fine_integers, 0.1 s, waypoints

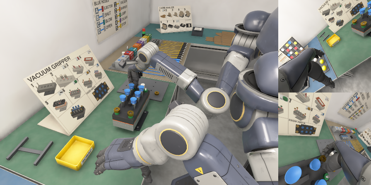R 527 -104 938, 0 0 -100, 74 -67 0, 19, tips 15 28 125, 24 63 126, 6 62 126, -10 40 65, -21 39 58. L 335 357 999, 0 0 -100, -100 0 0, 96, tips 15 12 123, 21 -106 124, 4 -106 125, -13 -107 122, -28 -104 102. Base. Camera 210 572 1411, 32 -75 -57, -92 -40 0
52681,-10440,93848,28680,12776,-37,1906,1498,2842,12459,2395,6253,12565,621,6243,12585,-984,4043,6450,-2104,3902,5814,33504,35671,99938,22192,-22185,3,9600,1503,1197,12309,2111,-10565,12424,400,-10618,12530,-1255,-10691,12154,-2816,-10436,10223,0,0,0

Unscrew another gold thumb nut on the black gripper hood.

52760,-10504,93780,25901,17793,-2,406,1635,4743,11883,2250,5445,12267,607,5241,12179,-982,4038,6066,-2007,4003,5462,33508,35653,99940,22202,-22193,3,9600,1503,1197,12309,2111,-10565,12424,400,-10618,12530,-1255,-10691,12154,-2816,-10436,10223,72,77,0
